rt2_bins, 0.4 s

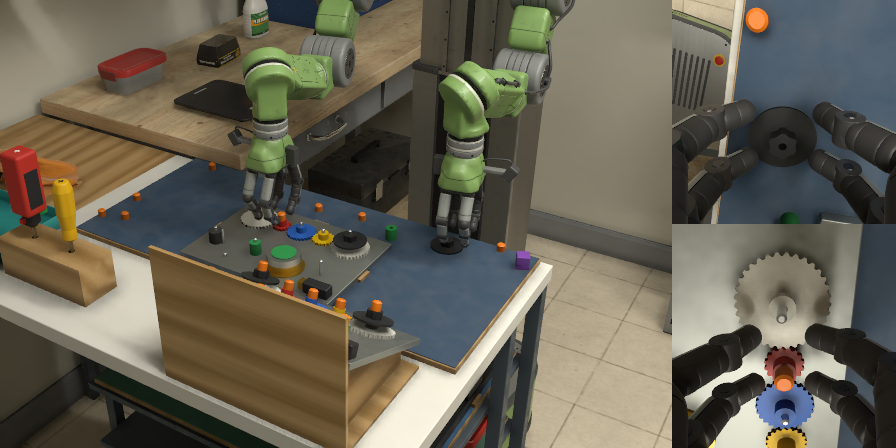R 511 -38 52, 0 -1 -100, -99 -12 0, 27, tips 19 -21 146, 18 22 146, -18 22 147, -18 -22 146. L 363 254 48, 0 0 -100, 95 31 0, 36, tips 18 26 146, 18 -26 146, -18 -26 146, -18 26 146. Base. Camera 1470 883 793, -67 -54 -50, -63 78 -1

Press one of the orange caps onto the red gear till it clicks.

0 128 127 127 128 128 128 202 128 129 128 128 127 128 128 126 128 128 128 128 128 128 128 128 128 128 183 128 128 128 128 128 128 128 128 128 128 128 128 128 128 128
